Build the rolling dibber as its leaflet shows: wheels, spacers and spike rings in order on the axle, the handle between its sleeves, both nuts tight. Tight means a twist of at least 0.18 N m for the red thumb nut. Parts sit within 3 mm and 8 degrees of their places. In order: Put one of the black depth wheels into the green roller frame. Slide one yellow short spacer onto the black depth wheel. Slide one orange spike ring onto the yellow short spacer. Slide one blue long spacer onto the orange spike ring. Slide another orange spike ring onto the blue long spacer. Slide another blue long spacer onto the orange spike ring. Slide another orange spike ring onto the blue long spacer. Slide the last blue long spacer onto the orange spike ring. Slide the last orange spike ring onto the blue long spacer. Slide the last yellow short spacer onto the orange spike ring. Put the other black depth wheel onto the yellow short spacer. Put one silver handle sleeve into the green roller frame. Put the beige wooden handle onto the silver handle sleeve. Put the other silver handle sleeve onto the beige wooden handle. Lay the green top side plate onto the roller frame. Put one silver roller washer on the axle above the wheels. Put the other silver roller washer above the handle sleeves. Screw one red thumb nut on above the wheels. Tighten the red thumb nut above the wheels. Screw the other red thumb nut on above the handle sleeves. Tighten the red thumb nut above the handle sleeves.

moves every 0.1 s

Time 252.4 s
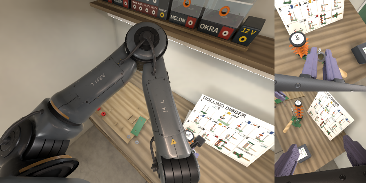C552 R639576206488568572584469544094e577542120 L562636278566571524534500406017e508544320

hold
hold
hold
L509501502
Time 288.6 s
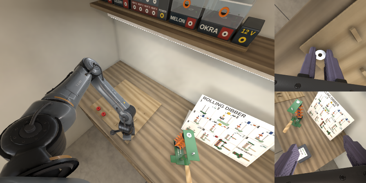C552 R639577206488568572584469544094e577543120 L487710311500600500501500600021e445594353

L505472498
L511466497
L516467495
L521469493
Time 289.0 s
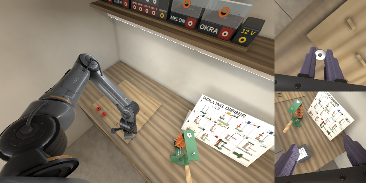C552 R639577206488568572584469544094e577543120 L492696310501600500501500600021e445588354

L525472492e527488500
L528474491
L530476490
L530475490
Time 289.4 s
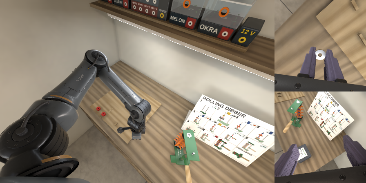C552 R639577206488568572584469544094e577543120 L504684306501600500501500600021e457584353

L530474490
L529474490
L529474489e531480492
L530475490e532473491
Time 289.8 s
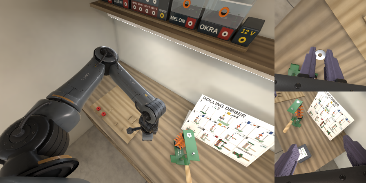C552 R639577206488569572584469544094e577543120 L517673302500600500501500600021e470577351

L531476491e529476489
L531478490e528476487
L532479490e527476486
L534481490e527479484
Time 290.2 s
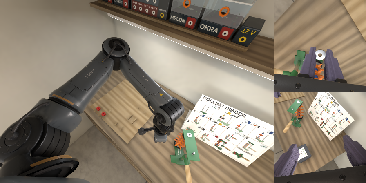C552 R639577206488569572584469544094e577542120 L531662298500600500501500600021e483566346

L535484489e529477479
L536488488e528484479
L537490488e527493479
L538492487e527496478
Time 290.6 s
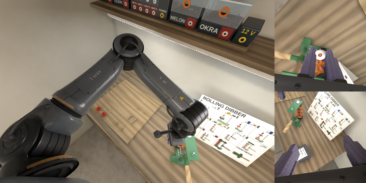C552 R639577206488569572584469544094e577542120 L545657293500600500501500600021e496559337

L538493487
L538493488
L537493488
L537493487
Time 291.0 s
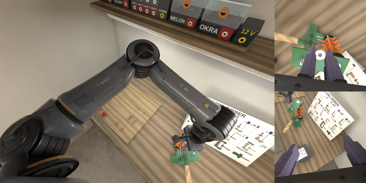C552 R639577206488569572584469544094e577543120 L564653288500600499501501600021e507559326

L535495487500500500500
L525500484
L512505482
L505504487
